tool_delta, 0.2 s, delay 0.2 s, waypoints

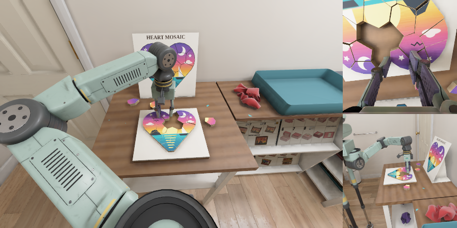R -28 418 416, 0 100 0, -100 0 8, 40. Base. Head -5 46. Camera 1316, 0 72 70, 100 0 0

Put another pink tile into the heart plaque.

R495500485500500499505 B500500500 E499500
